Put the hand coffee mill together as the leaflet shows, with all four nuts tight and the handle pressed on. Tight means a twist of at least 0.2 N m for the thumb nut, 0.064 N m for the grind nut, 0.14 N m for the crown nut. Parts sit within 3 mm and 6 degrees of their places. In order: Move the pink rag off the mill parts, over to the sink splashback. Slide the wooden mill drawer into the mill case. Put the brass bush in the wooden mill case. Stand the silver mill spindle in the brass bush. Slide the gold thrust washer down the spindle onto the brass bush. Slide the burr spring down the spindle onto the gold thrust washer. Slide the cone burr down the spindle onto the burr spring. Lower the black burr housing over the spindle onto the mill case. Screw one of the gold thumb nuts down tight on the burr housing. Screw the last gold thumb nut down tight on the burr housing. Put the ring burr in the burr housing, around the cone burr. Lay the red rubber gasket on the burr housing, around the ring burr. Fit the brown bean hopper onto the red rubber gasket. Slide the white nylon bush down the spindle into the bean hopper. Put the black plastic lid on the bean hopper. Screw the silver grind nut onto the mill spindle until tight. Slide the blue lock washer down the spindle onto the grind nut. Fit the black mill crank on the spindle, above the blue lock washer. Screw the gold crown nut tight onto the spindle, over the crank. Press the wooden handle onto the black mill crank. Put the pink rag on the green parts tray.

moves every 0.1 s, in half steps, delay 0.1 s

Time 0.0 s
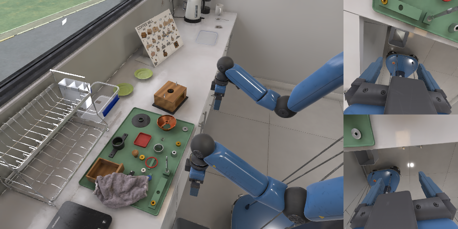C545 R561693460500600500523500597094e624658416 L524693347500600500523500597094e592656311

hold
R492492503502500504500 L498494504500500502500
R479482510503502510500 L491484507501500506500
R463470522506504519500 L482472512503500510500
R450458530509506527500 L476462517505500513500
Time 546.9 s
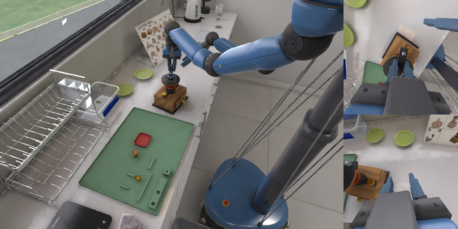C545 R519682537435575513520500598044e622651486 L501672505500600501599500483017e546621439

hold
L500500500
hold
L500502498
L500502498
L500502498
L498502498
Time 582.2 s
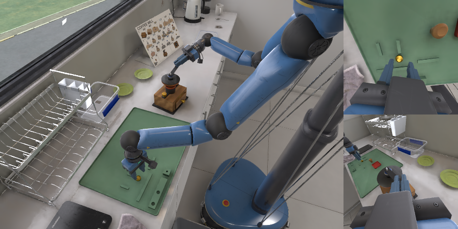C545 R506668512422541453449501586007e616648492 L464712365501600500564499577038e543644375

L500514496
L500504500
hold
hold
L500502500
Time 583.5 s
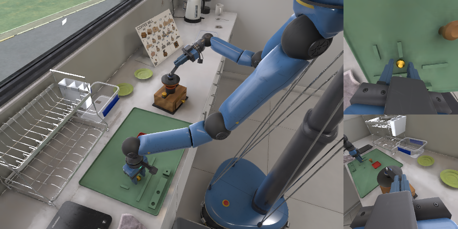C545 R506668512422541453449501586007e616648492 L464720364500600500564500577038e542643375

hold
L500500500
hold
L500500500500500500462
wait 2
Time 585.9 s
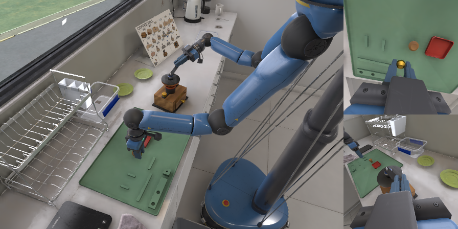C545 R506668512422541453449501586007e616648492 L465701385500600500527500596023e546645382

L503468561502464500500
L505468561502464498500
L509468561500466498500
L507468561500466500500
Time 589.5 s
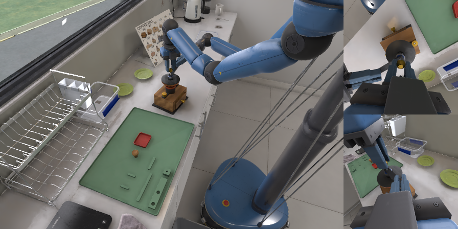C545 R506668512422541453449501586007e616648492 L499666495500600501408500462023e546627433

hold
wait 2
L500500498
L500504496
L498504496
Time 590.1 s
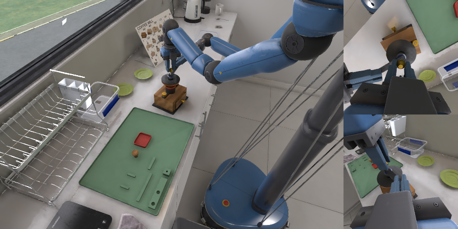C545 R506668512422541453449501586007e616648492 L499666495500600501408500462023e546627433

L498504498
hold
hold
hold
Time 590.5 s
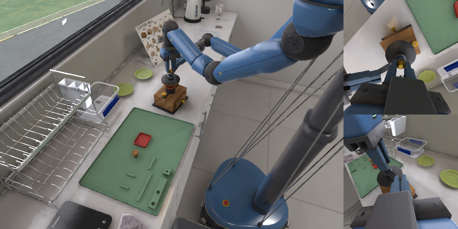C545 R506668512422541453449501586007e616648492 L499667495500600501408500462023e546627433

hold
L502500500
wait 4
L500500498
hold
L500502500
hold
L502502500
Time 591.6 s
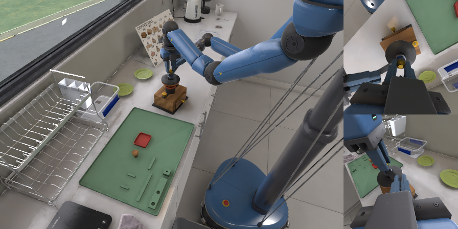C545 R506668512422541453449501586007e616648492 L499668495500600501408500462023e546627433

L502502500
L500502500
hold
hold
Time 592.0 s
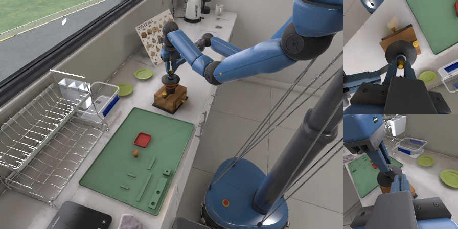C545 R506668512422541453449501586007e616648492 L499668495500600501407500462023e546627433

hold
L502500498
hold
L502502498
L500504500
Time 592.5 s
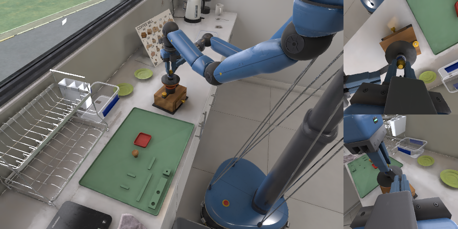C545 R506668512422541453449501586007e616648492 L499669495500600501408500462023e546628432

L500504500
L500502500
L500502498
L500502498
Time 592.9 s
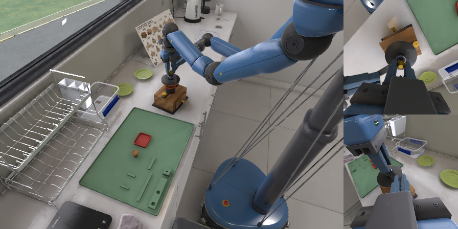C545 R506668512422541453449501586007e616648492 L499670495500600501407500462023e547628432

L500504498
hold
hold
hold
L498506498498504500500
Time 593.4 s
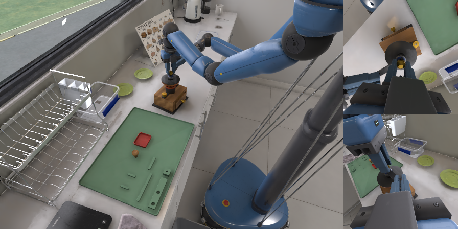C545 R506668512422541453449501586007e616648492 L499670495500600501408501462023e547628432

L498506498498522500500
L500506498500546500500
L500504498500574502500
L500504498500598502500
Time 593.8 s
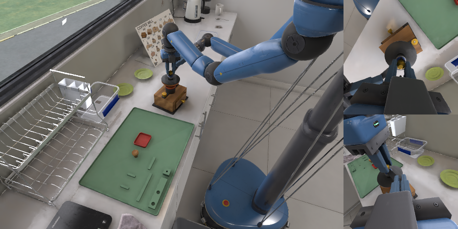C545 R506668512422541453449501586007e616648492 L499670494500600501400500495023e547628432

L500504500500606500500
L498504500500608500500
L498504500500608502500
L498504500500608502500
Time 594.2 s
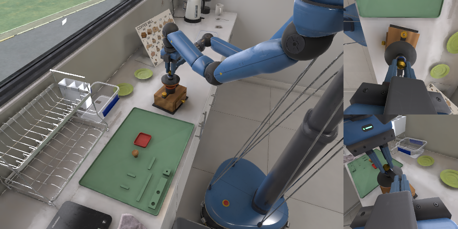C545 R506668512421541454449501586007e616648492 L499670495501600501420500561023e546627432

L498504500500608502500
L498504500500610502500
L498504500500610502500
L498504500500608502500
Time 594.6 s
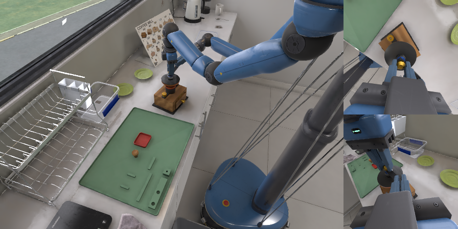C545 R506668512421541454449501586007e616648492 L499670494500600500489500599023e546627433

L498504500500608500500
L498504500500610500500
L498504502500608500500
L500504502500608502500
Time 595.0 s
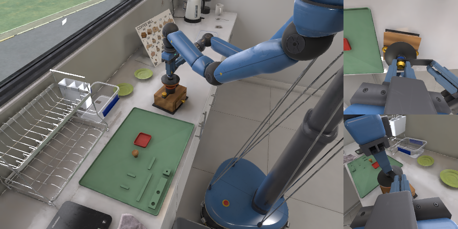C545 R506668512421541454449501586007e616648492 L499670494500600501565499576023e546628432

L500504502502610502500
L500504502500610500500
L500504502500608500500
L502504502500610502500
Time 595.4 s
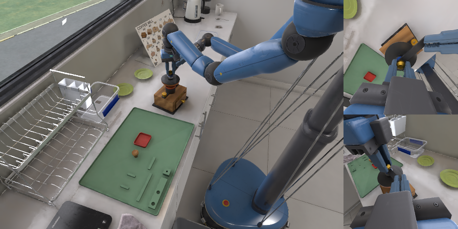C545 R506668512422541453449501586007e616648492 L499670494501600500600499505023e546628432

L502504502502610502500
L502504502502608500500
L502504502500608500500
L502504502500610502500
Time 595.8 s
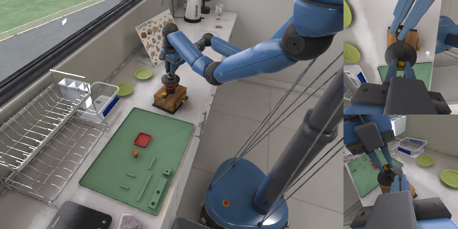C545 R506668513422541453449501586007e616648492 L499670494501600500573500431023e546628432

L502504502502610502500
L502504502502610500500
L500504502502610500500
L500504500502604500500
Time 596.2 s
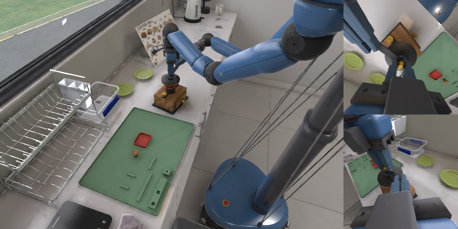C545 R506668512422541453449501586007e616648492 L499670494500600500489500401023e546628432

L502504500502586500500
L502504500500562500500
L500504502500534500500
hold
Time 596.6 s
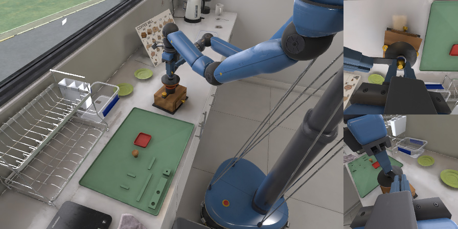C545 R506668512422541453449501586007e616648492 L499670494501600500446500416023e547628432

L500504500
hold
L500504500502502500515
L500504500500502500513
hold
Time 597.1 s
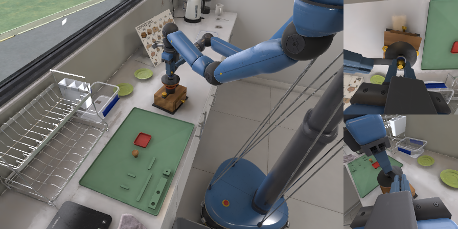C545 R506668512422541453449501586007e616648492 L499670494501600500444501417023e546628432

hold
hold
L502498500
hold
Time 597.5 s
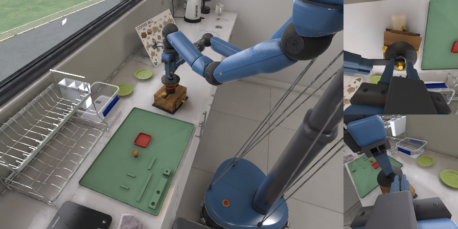C545 R506668513422541453449501586007e616648492 L499671495501600500444500417036e546628432

hold
hold
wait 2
L500500500500476500500
L500500498500450500500
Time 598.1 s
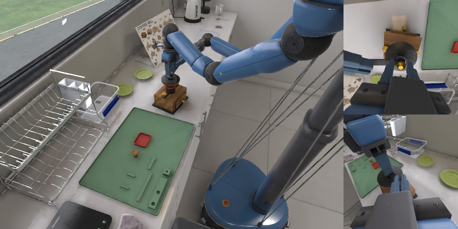C545 R506668512422541453449501586007e616648492 L499670495501600500444500417036e547628432

L500500498500424500500
L500500500500404500500
L500498500500396500500
L500498500500394500500
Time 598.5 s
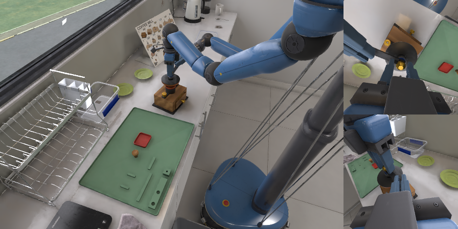C545 R506668512422541453449501586007e616648492 L499671495501600500494500400036e547628432

L500500500500392500500
L500500500500392500500
L502500500500394500500
L502498500500394500500
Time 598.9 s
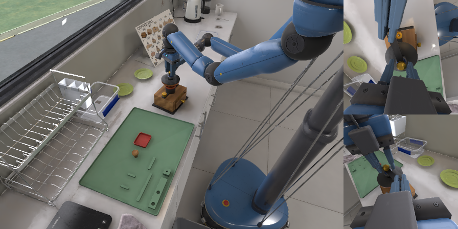C545 R506668512422541453449501586007e616648492 L499671495500600501576500435036e547628432

L500498500500392500500
L500500500500392498500
L500500500500394498500
L500498498500394500500
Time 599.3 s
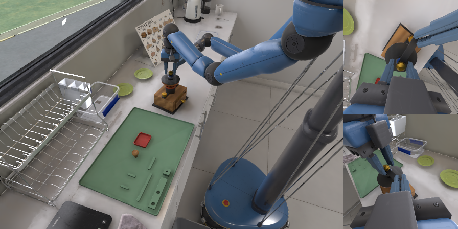C545 R506668512422541453449501586007e616648492 L499671495500600501600500500036e547628432

L500498498500392500500
L500500500500392500500
L500498500500392498500
L502498500500394498500
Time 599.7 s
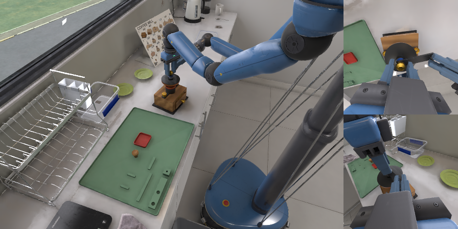C545 R506668512422541453449501586007e616648492 L499671495500600501569500573036e547628432

L502500500500394500500
L502500500500392500500
L500498498500392500500
L500498498500394500500
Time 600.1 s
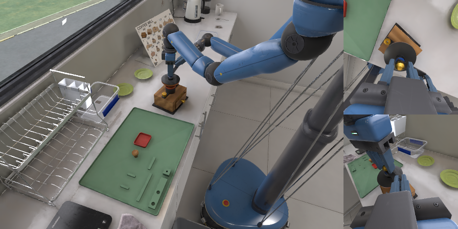C545 R506668512422541453449501586007e616648492 L499670495500600501494499600036e547628432

L500500500500394500500
L500500500500392498500
L500498500500392500500
L500500500500394500500
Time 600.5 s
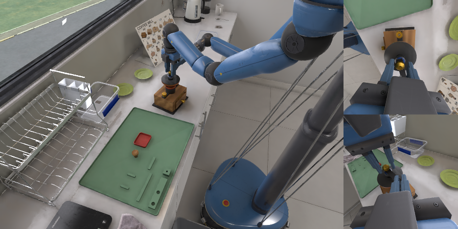C545 R506668512422541453449501586007e616648492 L499670494500600500424500565036e547628432

L502500500500394500500
L500500498500396500500
L500500500500416500500
L500500500500438500500
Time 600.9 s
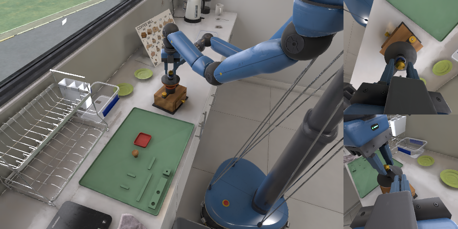C545 R506668512422541453449501586007e616648492 L499670494500600500400500490036e547628432

L500498500500466500500
hold
hold
hold
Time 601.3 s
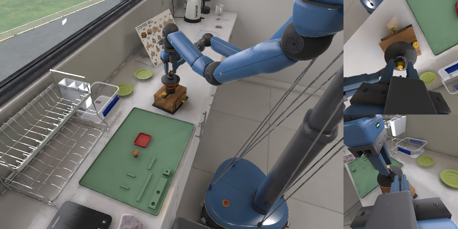C545 R506668512422541453449501586007e616648492 L499670495500600500408500462036e547628432

L502500500500500500465
hold
hold
hold
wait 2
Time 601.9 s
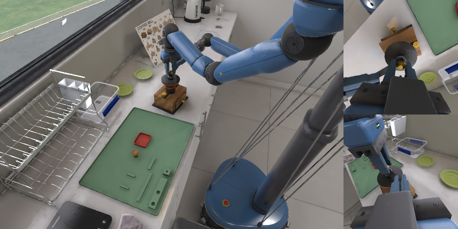C545 R506668512422541453449501586007e616648492 L499670495500600500408500462024e547628432

hold
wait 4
L500500498500504500500
L500500498500524500500
L500500498500548500500
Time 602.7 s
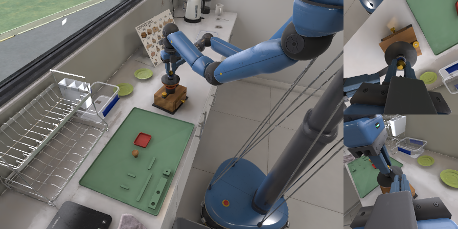C545 R506668512422541453449501586007e616648492 L499671495500600500405500469024e547628432

L500500500500574500500
L500500500500596500500
L498500500500606502500
L498500498502606502500
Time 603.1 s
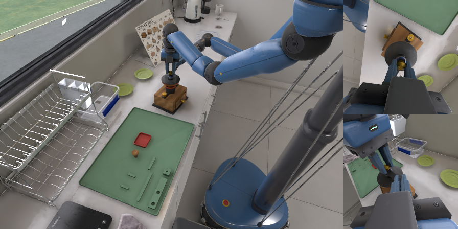C545 R506668512421541453449501586007e616648492 L499671495501600500403501525024e547628432

L500500498502606500500
L500500498500608502500
L500500500500608502500
L500498502500606500500
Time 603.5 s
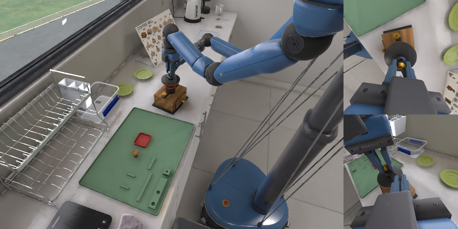C545 R506668512422541453449501586007e616648492 L499671494500600500451499587023e547628432

L500498500500608500500
L500498500500608500500
L500498500500608502500
L500498500502608502500
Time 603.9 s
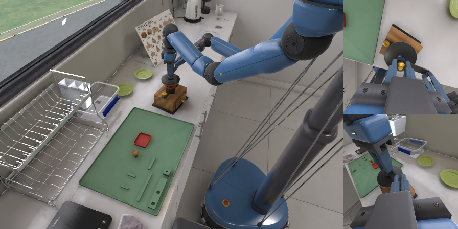C545 R506668513422541453449501586007e616648492 L499671495500600500530500595023e547628432

L500498500502608500500
L500498500500608500500
L500498502500606502500
L500498502500606502500
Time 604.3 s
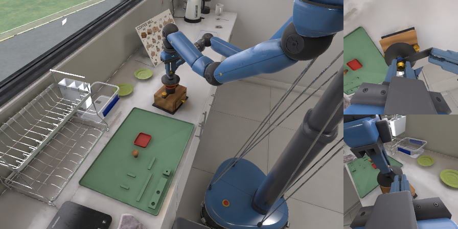C545 R506668513422541453449501586007e616648492 L499671495500600500594499534023e547628432

L500498500502608500500
L500498500502608500500
L500500500502606502500
L500498502500608502500
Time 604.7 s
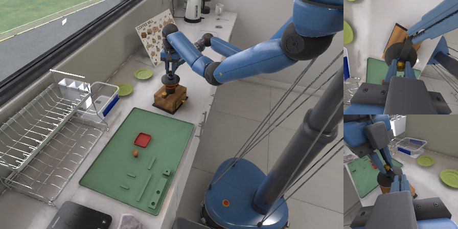C545 R506668513422541453449501586007e616648492 L499671495501600501590499456023e546628432

L500498502500608502500
L500498502502608502500
L500498500502608502500
L500498500502606502500
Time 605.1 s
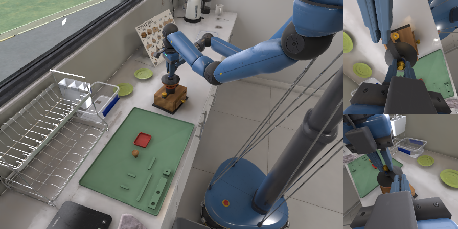C545 R506668513422541453449501586007e616648492 L499671495501600500538499408023e546628432

L500498502502608500500
L500498502502604500500
L500498502502584500500
L500500500502560502500
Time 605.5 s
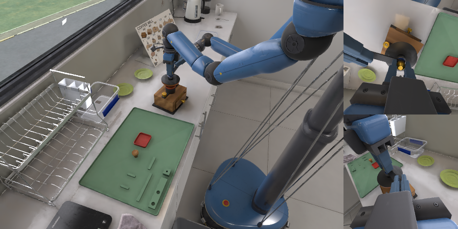C545 R506668512422541453449501586007e616648492 L499671495501600500462500407023e546627433

L500500500502534502500
hold
hold
L500500500500500500515
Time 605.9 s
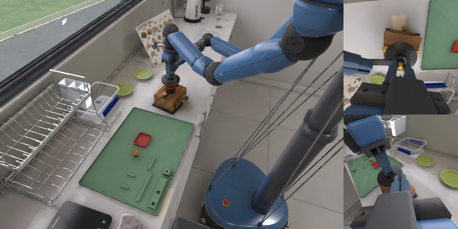C545 R506668512422541453449501586007e616648492 L499671495500600500444500417023e547628432

L500498500500500500513
hold
hold
L502500500
hold
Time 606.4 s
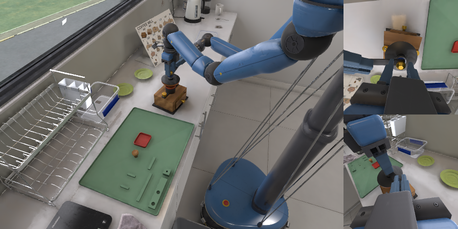C545 R506668512422541453449501586007e616648492 L499671495500600500444500417036e547628432

hold
hold
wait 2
L500500498500478500500
L500498498500452500500
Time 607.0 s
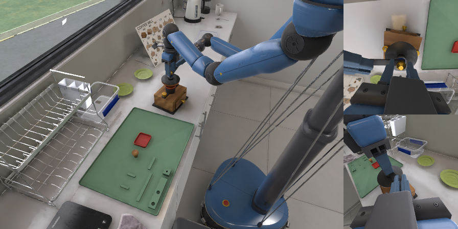C545 R506668512422541453449501586007e616648492 L499671495500600500445500416036e547628432

L500498500500424500500
L500498500500404500500
L500498500500394500500
L500498500500392500500
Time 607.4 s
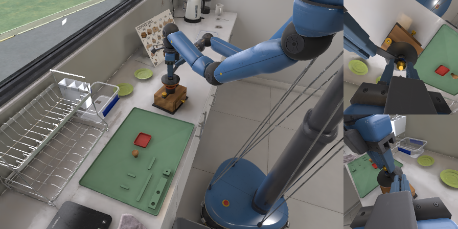C545 R506668512422541453449501586007e616648492 L499670495500600500514500401036e547628432

L500500500500392500500
L500500498500394500500
L500500498500394500500
L500500498500392498500
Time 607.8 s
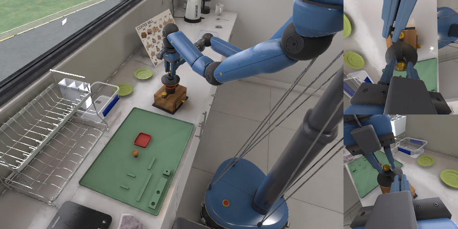C545 R506668512422541453449501586007e616648492 L499671495500600500575500434036e547628432

L502498500500392498500
L502498500500392500500
L502500500500392500500
L500500498500392500500
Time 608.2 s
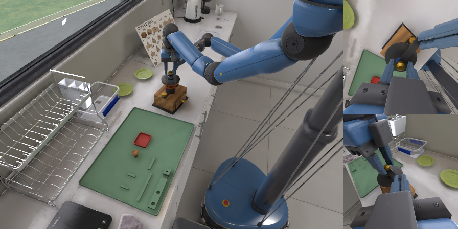C545 R506668512422541453449501586007e616648492 L499671495500600501598500520036e547628432

L500498498500394500500
L500498500500394500500
L500500500500392500500
L500500500500392500500
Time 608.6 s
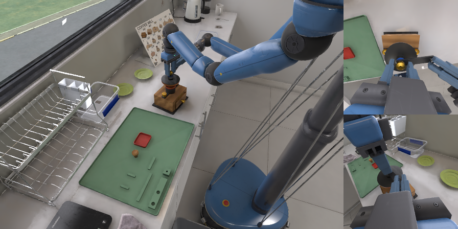C545 R506668512422541453449501586007e616648492 L499670495500600500561500579036e547628432

L502500500500394500500
L500498500500394500500
L500498500500392500500
L500500500502392500500
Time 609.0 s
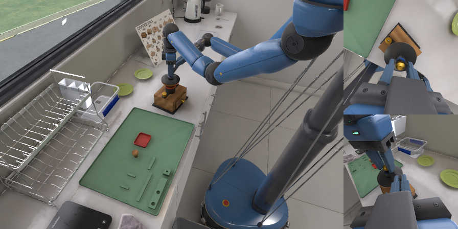C545 R506668512422541453449501586007e616648492 L499670495500600500485500599036e547628432

L502500500502394500500
L500500498500394498500
L500498500500392498500
L502498500500392500500
